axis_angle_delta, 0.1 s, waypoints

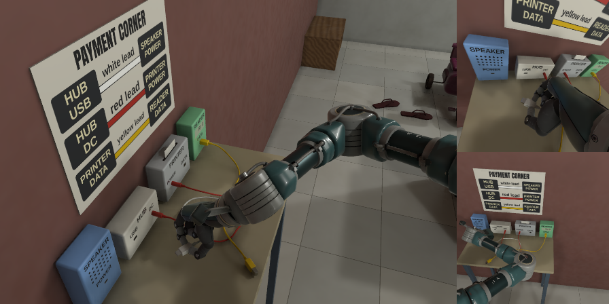R 569 -13 78, 15 31 -94, 90 -43 0, 5, tips 19 32 107, 18 59 109, 6 45 63, -10 42 56, -22 41 51. Base. Camera 286 395 702, 34 -72 -61, -90 -43 0

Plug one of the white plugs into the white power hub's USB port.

position: 2.1 -0.8 -0.7; rotation: -0.01 0.00 -1.00 22.2; gripper: 0.0; thumb: 0.2 2.1 -1.4; index: 0.5 -2.2 -1.5; middle: 0.0 -0.1 0.1; ring: 0.0 0.0 0.0; little: 0.0 0.0 0.0
base: 0.0 0.0 0.0
